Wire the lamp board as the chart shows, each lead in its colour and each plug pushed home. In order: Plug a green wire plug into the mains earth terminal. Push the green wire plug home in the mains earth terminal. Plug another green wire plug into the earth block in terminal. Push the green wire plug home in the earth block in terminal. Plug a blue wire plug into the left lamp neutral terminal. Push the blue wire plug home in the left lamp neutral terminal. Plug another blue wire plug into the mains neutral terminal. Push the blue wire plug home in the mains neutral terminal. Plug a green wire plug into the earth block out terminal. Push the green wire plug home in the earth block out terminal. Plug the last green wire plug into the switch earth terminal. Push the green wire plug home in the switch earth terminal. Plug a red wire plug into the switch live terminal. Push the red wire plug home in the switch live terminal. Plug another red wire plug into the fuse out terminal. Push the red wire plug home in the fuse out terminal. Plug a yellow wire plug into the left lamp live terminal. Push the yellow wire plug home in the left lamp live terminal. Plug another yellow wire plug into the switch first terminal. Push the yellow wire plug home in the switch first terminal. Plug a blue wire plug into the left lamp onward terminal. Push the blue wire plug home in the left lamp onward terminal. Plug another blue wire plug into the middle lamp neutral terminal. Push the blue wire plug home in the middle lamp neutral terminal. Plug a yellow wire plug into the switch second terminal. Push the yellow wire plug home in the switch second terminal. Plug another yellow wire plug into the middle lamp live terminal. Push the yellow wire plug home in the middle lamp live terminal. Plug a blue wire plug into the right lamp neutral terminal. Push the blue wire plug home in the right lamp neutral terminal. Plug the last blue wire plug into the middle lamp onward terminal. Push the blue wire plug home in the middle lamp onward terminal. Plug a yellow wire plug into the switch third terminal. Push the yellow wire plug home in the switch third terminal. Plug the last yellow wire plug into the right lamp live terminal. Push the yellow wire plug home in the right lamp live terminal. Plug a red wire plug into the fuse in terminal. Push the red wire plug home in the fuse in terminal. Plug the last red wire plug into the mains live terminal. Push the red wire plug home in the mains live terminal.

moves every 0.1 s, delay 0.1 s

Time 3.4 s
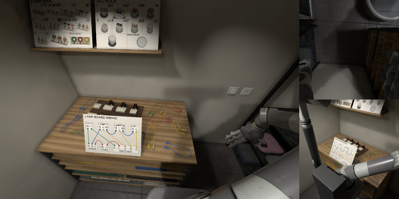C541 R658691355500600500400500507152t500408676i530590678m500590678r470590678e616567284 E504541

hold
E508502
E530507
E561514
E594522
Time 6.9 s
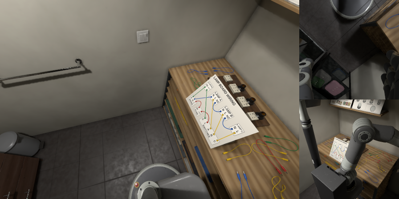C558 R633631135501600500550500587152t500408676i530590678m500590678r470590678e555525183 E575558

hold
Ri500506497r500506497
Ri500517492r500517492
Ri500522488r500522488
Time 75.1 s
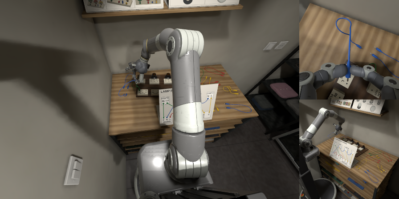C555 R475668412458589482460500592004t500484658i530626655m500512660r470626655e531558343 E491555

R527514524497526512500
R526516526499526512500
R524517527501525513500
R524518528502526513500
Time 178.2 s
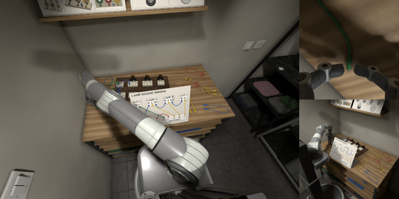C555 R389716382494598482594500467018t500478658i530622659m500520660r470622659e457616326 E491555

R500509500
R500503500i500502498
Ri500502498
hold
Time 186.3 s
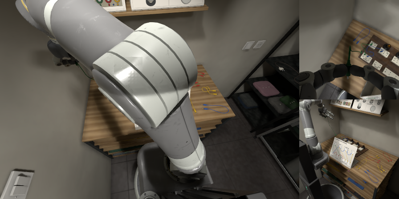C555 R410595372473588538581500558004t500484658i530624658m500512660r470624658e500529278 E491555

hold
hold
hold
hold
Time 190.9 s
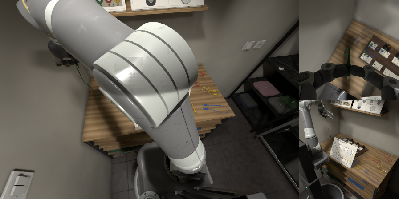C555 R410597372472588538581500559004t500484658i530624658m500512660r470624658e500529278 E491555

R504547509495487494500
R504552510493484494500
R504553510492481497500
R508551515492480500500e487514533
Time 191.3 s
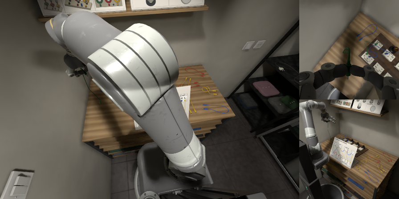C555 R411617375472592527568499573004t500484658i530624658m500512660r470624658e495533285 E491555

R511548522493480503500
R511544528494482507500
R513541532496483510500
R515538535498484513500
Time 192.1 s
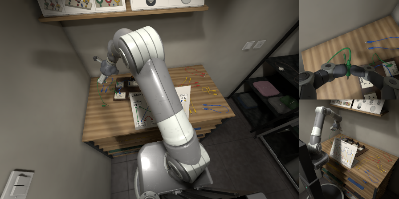C555 R420656400445583497520516597004t500484658i530624658m500512660r470624658e497550324 E491555

R515538539509494518500
R513537539511496517500
R512536541511499515500e526544538
R510533540508498512500e513548532
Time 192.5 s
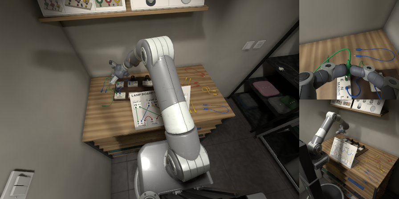C555 R426674420424565500505505600004t500484658i530624658m500512660r470624658e511572349 E491555

R508530537504495508500e506555529
R506530533501494505500e503559524
R505534527500495504500e500560518
R503535519e499553514
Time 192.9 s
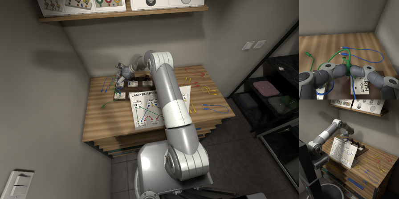C555 R429688435417556496496501600004t500484658i530624658m500512660r470624658e512597360 E491555

R501531509501499501500
R500523502
R500512500
hold
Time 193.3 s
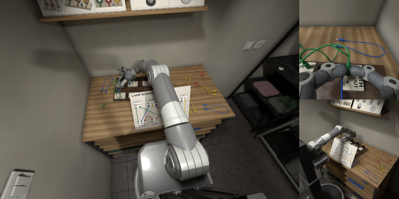C555 R430700439417555495494500600004t500484658i530624658m500512660r470624658e512609362 E491555

R500500500500501500500
hold
R500501500500500501500
R503505500500500505500
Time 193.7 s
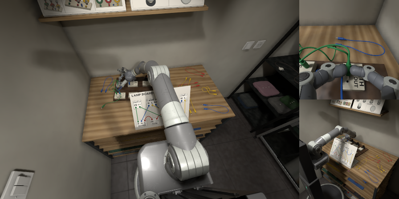C555 R430701439417555495495500600004t500484658i530624658m500512660r470624658e512610362 E491555

R504508500499500508500
R503508501
R501506501500500502500
R501503500
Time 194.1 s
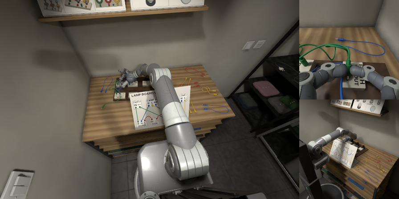C555 R431703439413549495494501600004t500484658i530624658m500512660r470624658e515615363 E491555

R504503500500501499500
R505502500500501496500
R505501500501500493500
R505501500501499491500
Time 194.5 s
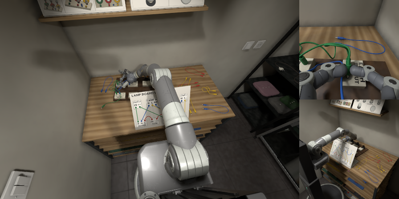C555 R432704439413550496495500600004t500484658i530624658m500512660r470624658e515614363 E491555

R505501501500500491500
R504501501500500492500
R503501500501500492500
R503502500501500491500
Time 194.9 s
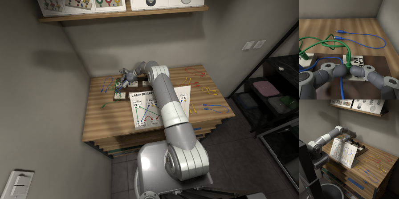C555 R434705439421561496495500600004t500484658i530624658m500512660r470624658e511608362 E491555

R504502501500500492500
R503502501
R503502500
R503503500
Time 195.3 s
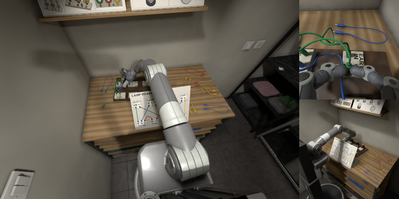C555 R435705439427568496495501600004t500484658i530624658m500512660r470624658e509606361 E491555

R501503501
R500503500
hold
R501501501
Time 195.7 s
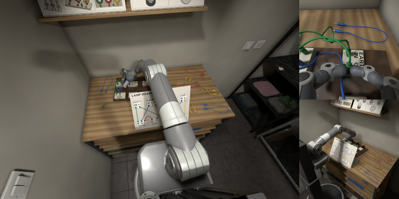C555 R436706439427568496495500600004t500484658i530624658m500512660r470624658e509606361 E491555

hold
hold
R500501500
Rt500497500i500501499m500505500
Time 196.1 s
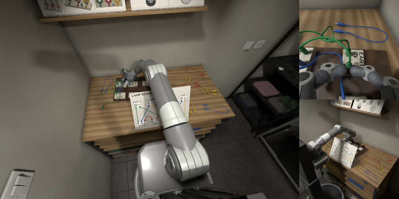C555 R436706439427568496495501600004t500484658i530624658m500512660r470624658e509607361 E491555

Rm500506500
Rt500496500m500507500
Rt500498500i500502498m500503501
R499497500500500501500
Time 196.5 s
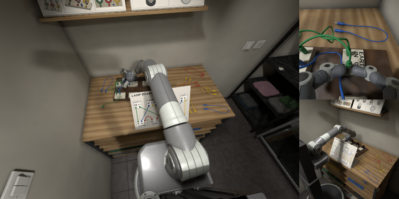C555 R436706439427568496495500600011t500482658i530623659m500516660r470624658e509607361 E491555

R498490500500500505500t500501500m500499500
R497485500500500508500
R497485501500500509500
R496488501499500508500
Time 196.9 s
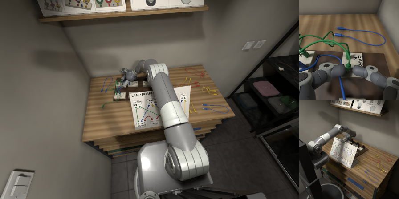C555 R435703439423563496495500600012t500481658i530623659m500517660r470624658e511606362 E491555

R497494500
R499498499500499502500
hold
R501500500500500500500
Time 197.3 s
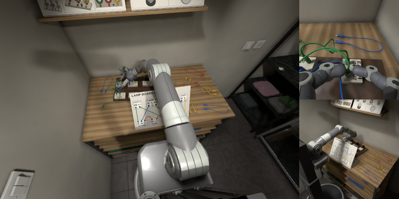C555 R434699439418558495495500600012t500482658i530623659m500517660r470624658e514607362 E491555

Rt500505500i500502498m500495500r500501499
R500501500
R500503500m500495500
R500504500t500504500m500495500
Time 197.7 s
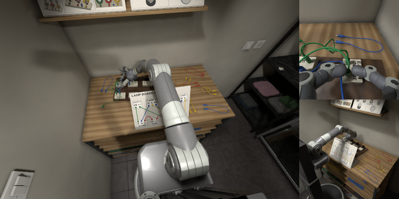C555 R434700439418558495495500600004t500485658i530622659m500513660r470623658e514607362 E491555

R500504500t500504500m500495500
R501505500t500499500m500499500
R501507500t500505497i500500499m500490495r500499500
R500508500t500510493i500497503m500483489r500496503
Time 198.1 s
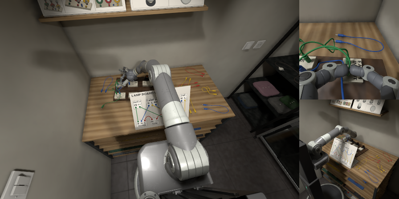C555 R434701440418557495494500600001t500487658i530622659m500511661r470623659e514608363 E491555

R500510500t500513492i500493505m500479486r500493506
R500510500i500493506r500493505
R500511500i500492506r500495504
Ri500492505r500495503
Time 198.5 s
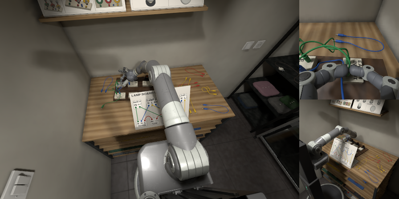C555 R433701440418557495495500600000t500487657i530615665m500510660r470614666e513609363 E491555

Ri500493505r500494504
hold
Ri500494503r500494503
R500511500i500498501
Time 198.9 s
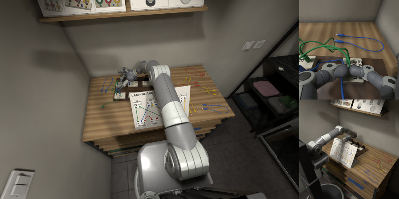C555 R433701440418557496495500600000t500487657i530608670m500511660r470607670e513609363 E491555

R501512499r500496502
R501513499i500497502r500494503
R502513500
R502511501i500497501r500495502
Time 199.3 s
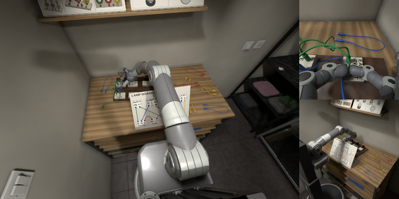C555 R434702439418557495495500600000t500487657i530605672m500510660r470602673e513609363 E491555

R501511503r500496501
R500511503
R499511501i500497501r500498501
R499511500i500495502
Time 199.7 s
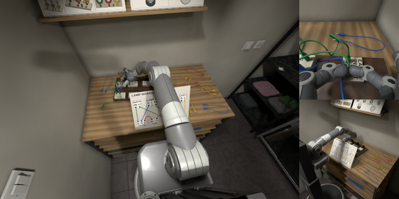C555 R434702440418557495495500600000t500486657i530601673m500510660r470595676e513610364 E491555

R500511499
Ri500496502
hold
R500511500
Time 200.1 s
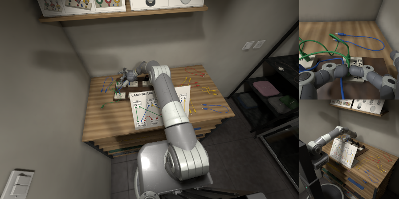C555 R433702440418557496495500600000t500486657i530596676m500510660r470595676e513610363 E491555

hold
hold
R500505500t500512494i500501499m500481488r500501499
R502499500t500500505i500510495m500495501r500510495
R509492501t500479515i500523486m500520513r500517491
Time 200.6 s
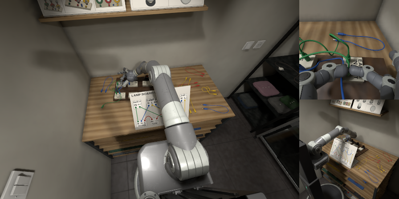C555 R434702439418557495495500600000t500487658i530595676m500510660r470595676e514609363 E491555

R517484502500500499500t500463517i500522486m500535515r500523486
R524477501500500497500t500462513i500516489m500536512r500521485
R526472500500500493500t500474506i500511492m500527507r500515489
R527463501499500487500t500488502e492459488
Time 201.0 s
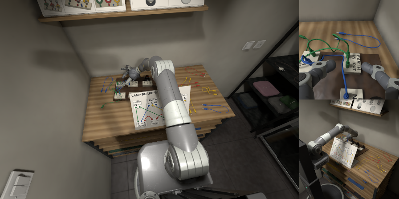C555 R444693440421562496495500600071t500451676i530620661m500545676r470621660e517597361 E491555

R526456502498499480500i500504496m500507502
R517456501496497473500t500500499
R508459499495498468500i500501499
R496460491495503470500i500505496
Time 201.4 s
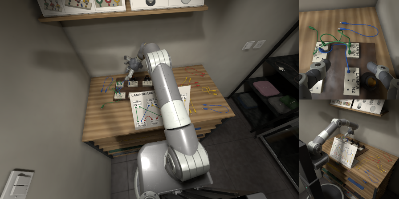C555 R452677440444582492495506600081t500447676i530621661m500551678r470625657e510585356 E491555

R485460480496509476500i500505496
R475474470498517485500
R467490466500524491500
R463500463500529493500
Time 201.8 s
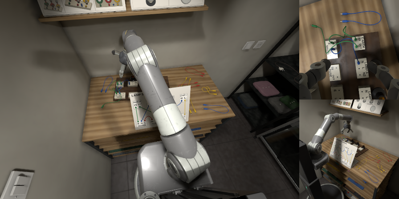C555 R444664429470595498523509597082t500446676i530624658m500551678r470625657e490570339 E491555

R461504461499532493500
R461507461499534493500e457491454
R462509463498534493500e457501456
R464510465497534494500e460510461
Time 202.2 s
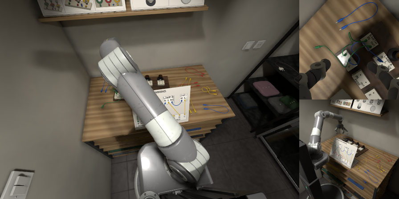C555 R429666414479598508563507577082t500446676i530623658m500551678r470625657e477565324 E491555

R466511466497535494500
R467514466496535495500
R466518467495534496500
R468527469494534496500
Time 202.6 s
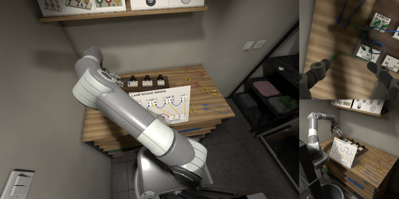C555 R415672399492599510594504533082t500446676i530623658m500551678r470625657e461571308 E491555

R471537471494534497500
R477545476495533498500
R484550482495530499500
R491547489496521500500
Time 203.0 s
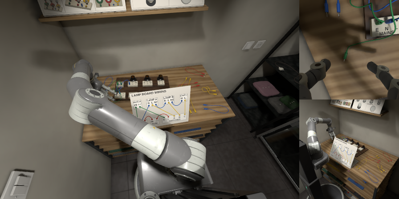C555 R403689387500600503598500481082t500446676i530623658m500551678r470625657e451587303 E491555

R497540495498511501500
R500525498499504501500
R500510499500501501500
R500501501
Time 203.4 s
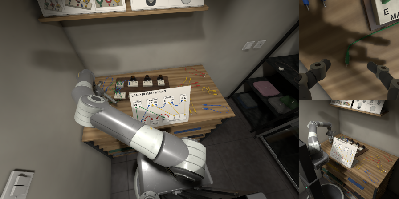C555 R402704384501600500594499466082t500446676i530623658m500551678r470625657e448599305 E491555

hold
hold
hold
R499511499t500505500i500501499m500495500
R498523499t500511491m500488489
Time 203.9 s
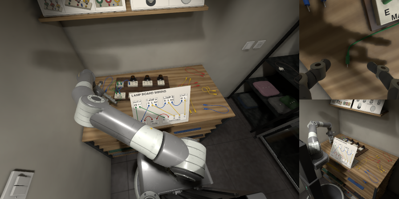C555 R401704384500600500594500466081t500446676i530623658m500551678r470625657e447600305 E491555

R498528500t500512489m500488488
R499526500500499500500t500511485m500488483
R500522500t500511487i500502498m500489490
R499517500t500509491m500489494
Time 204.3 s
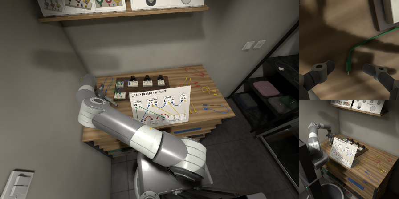C555 R401715384501600500594499467055t500459667i530623659m500537666r470625657e447606307 E491555

R500511500m500490498
Rt500503499m500489500
Rt500503501m500495500
Rt500505502m500495500
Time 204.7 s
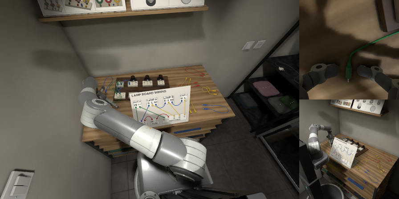C555 R401720384500600500594500467031t500468656i530622659m500523660r470625657e447609308 E491555

Rt500507501
Rt500505500
Rt500504500
Rt500504500
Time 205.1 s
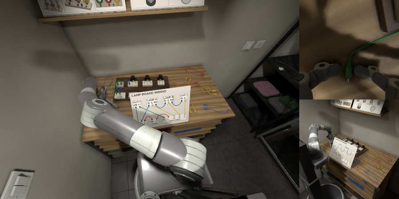C555 R400720384500600500594500467023t500474658i530622659m500520660r470625657e447609308 E491555

Rt500500499m500499500
Rt500503498i500501499m500492497r500497503
Rt500507496i500497502m500485493r500493506
Rt500512494i500494505m500480489r500493506
Rt500503502i500505496m500500503r500502498
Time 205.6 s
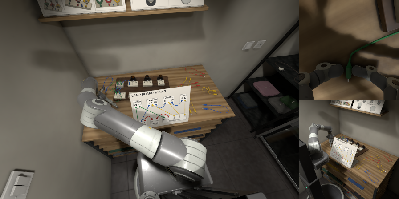C555 R400720384500600500594500467012t500478656i530620661m500513657r470622659e447609308 E491555

Rt500499502m500503504
Rt500503499i500504497m500495499r500500499
Ri500498501r500494505
Rt500506498i500496504m500492497r500492506
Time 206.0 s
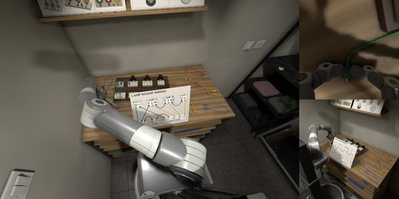C555 R401720384500600500594500467007t500480657i530622660m500511658r470623659e447609308 E491555

Ri500495504r500493505
Rt500506498i500493506m500493497r500492506
Rt500506498m500490496r500493505
Rt500507497i500496503m500489494r500493505
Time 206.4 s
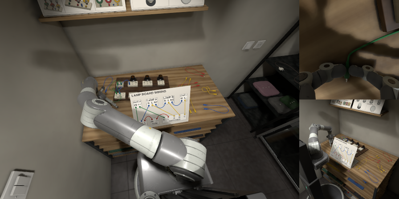C555 R401719384501600500594499467004t500482657i530617664m500509659r470616664e447609308 E491555

Ri500503497m500488494r500502498
Ri500511491r500511491
hold
Ri500505496r500511491
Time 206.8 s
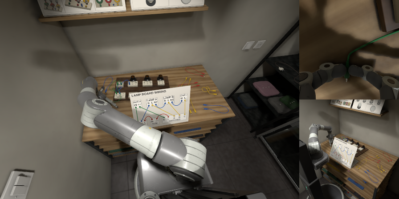C555 R401719384501600500594499467003t500482657i530621660m500509659r470620660e447609308 E491555

Ri500499501
Rr500501499
Ri500500501r500498502
hold
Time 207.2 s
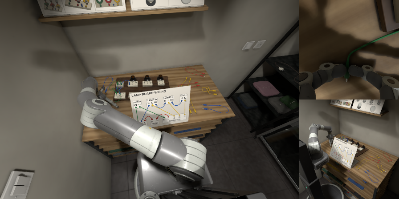C555 R400719384500600500594500467003t500482657i530624658m500509659r470626656e447609308 E491555

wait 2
R499489500i500501499r500501499
R500477501r500502498
R503469503501497500500e500482492
R506467504503492499500r500501499
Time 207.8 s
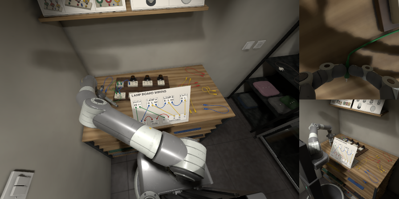C555 R400714384500600500594500467003t500482657i530624658m500509660r470627655e447605307 E491555

R508460505505487498500r500499500
R511452507507484498500r500499501
R513449507508481499500
R514449507509478499500
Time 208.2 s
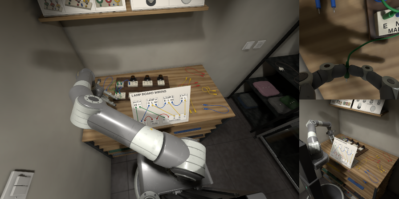C555 R404697387501600508599501484003t500482657i530623658m500509660r470626655e448592301 E491555

R514450507510476499500
R515450508510475500500
R520452512510475502500
R525456515510475503500
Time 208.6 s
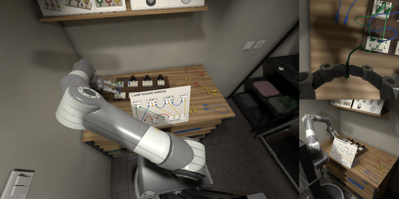C555 R411672392493597523597501526003t500482657i530623658m500509660r470627655e458566293 E491555

R530462520509475504500
R533468523509476504500
R535476526508478505500
R533483526506480506500
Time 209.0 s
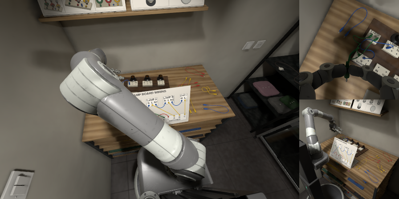C555 R422657400479593531582500557003t500482657i530623658m500509660r470627655e472551296 E491555

R532487527505481506500
R532489527504483505500e537491529
R534491527504484506500e534495528
R537493527504484506500
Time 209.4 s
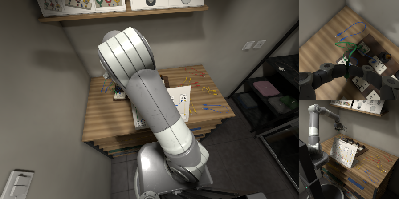C555 R436651411462588530562500578003t500482657i530623658m500509660r470627655e490543308 E491555

R541495527503484506500
R545502524502484507500
R548510521503484507500
R549518516503482508500
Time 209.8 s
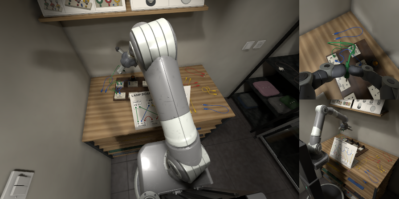C555 R453649423448582524541499591003t500482657i530623658m500509660r470627655e505544322 E491555

R548524511503479509500
R544532505502477510500
R539538499502475511500
R529543490501474512500e533548542
